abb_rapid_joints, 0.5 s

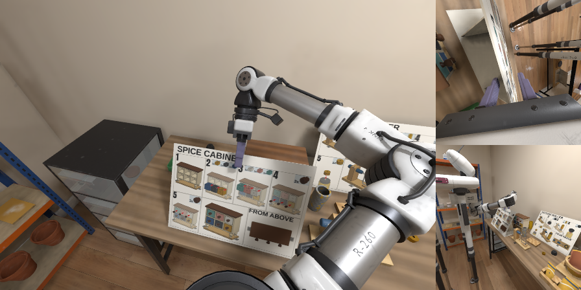R joints 54 106 -81 103 134 -111 -29, 612 10 249, -49 4 -87, -87 6 49, 40. Torso joints 652. Base. Camera 253 14 613, 75 12 -65, 16 -99 0
MoveAbsJ [53.7,106.5,-80.6,102.7,134.0,-110.8,-28.7], vmax, fine, tool0;
g_MoveTo 39.9;
Set_torso [652.1];
Set_base [0.0,0.0,0.0];

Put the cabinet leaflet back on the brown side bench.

MoveAbsJ [50.3,113.2,-79.8,95.0,139.8,-113.9,-30.3], vmax, fine, tool0;
g_MoveTo 79.9;
Set_base [-0.2,-0.1,0.0];
